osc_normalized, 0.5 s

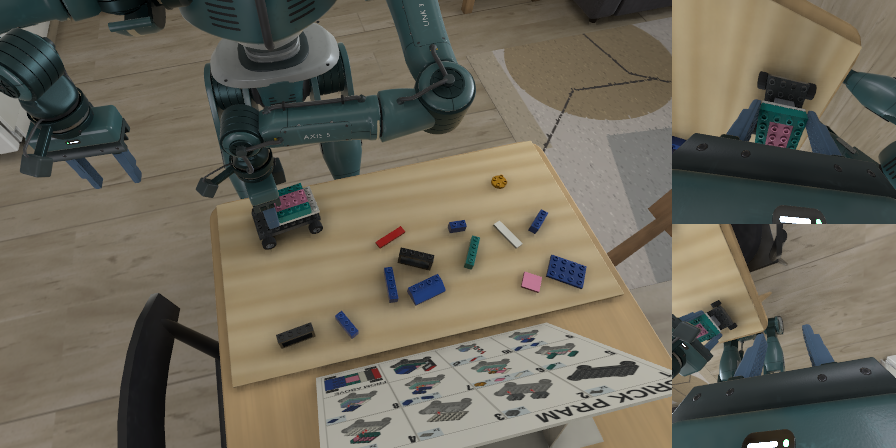R 340 -271 242, 0 0 -100, -2 -100 0, 50. L 341 -59 86, 0 0 -100, -98 -17 0, 62. Base. Camera 793 21 752, -50 5 -86, 18 98 -4

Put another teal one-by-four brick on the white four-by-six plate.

[0.000, 0.000, 0.000, 0.000, 0.000, 0.000, 0.08, -0.003, -0.005, -0.024, 0.000, 0.000, 0.000, 0.07, 0.000, 0.000, 0.000]
